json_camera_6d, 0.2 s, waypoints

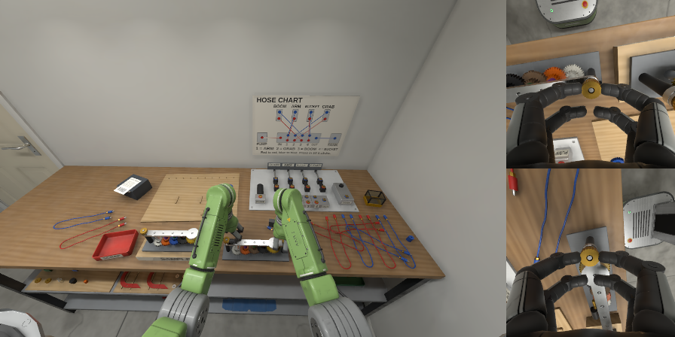R 110 297 717, 0 77 63, -20 62 -76, 20, tips 19 -19 131, 18 17 131, -18 12 129, -18 -12 129. L -103 286 733, 0 77 63, -98 -12 15, 20, tips 19 19 131, 18 -18 131, -18 -13 129, -18 12 129. Base. Camera 770, 0 -77 -63
{"right": {"position": [0.110, 0.297, 0.717], "rotation": [0.980, 0.126, -0.157, -0.201, 0.622, -0.757], "gripper": 0.020, "thumb": [0.019, -0.019, 0.131], "index": [0.018, 0.017, 0.131], "middle": [-0.018, 0.012, 0.129], "ring": [-0.018, -0.012, 0.129]}, "left": {"position": [-0.103, 0.286, 0.733], "rotation": [-0.198, 0.621, -0.759, -0.980, -0.125, 0.154], "gripper": 0.020, "thumb": [0.019, 0.019, 0.131], "index": [0.018, -0.018, 0.131], "middle": [-0.018, -0.013, 0.129], "ring": [-0.018, 0.012, 0.129]}, "base": [0.000, 0.000, 0.000]}

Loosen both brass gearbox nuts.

{"right": {"position": [0.111, 0.303, 0.710], "rotation": [0.954, -0.191, 0.230, 0.299, 0.605, -0.738], "gripper": 0.005, "thumb": [0.019, -0.017, 0.130], "index": [0.018, 0.014, 0.130], "middle": [-0.018, 0.013, 0.129], "ring": [-0.018, -0.013, 0.129]}, "left": {"position": [-0.112, 0.286, 0.734], "rotation": [0.294, 0.605, -0.740, -0.956, 0.186, -0.227], "gripper": 0.005, "thumb": [0.019, 0.014, 0.128], "index": [0.018, -0.010, 0.127], "middle": [-0.018, -0.010, 0.127], "ring": [-0.018, 0.009, 0.127]}, "base": [0.000, 0.000, 0.000]}
